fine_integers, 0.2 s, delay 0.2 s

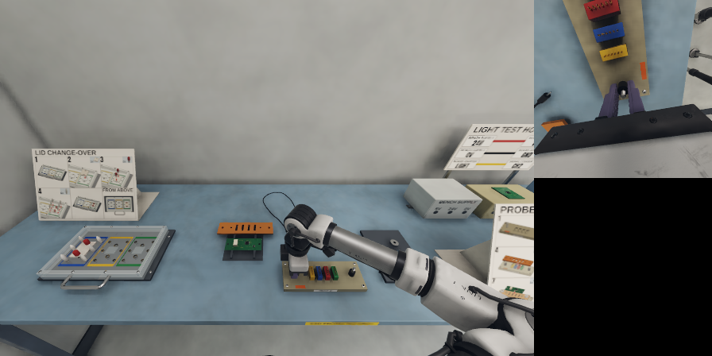R 579 -75 36, 0 0 -100, -100 -3 0, 17. Base. Camera 258 2 608, 82 2 -57, 2 -100 0
57874,-7514,3619,22476,-21913,52,1690,0,0,0

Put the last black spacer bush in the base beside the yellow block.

57853,-7496,3169,22475,-21914,56,2790,-2,1,0
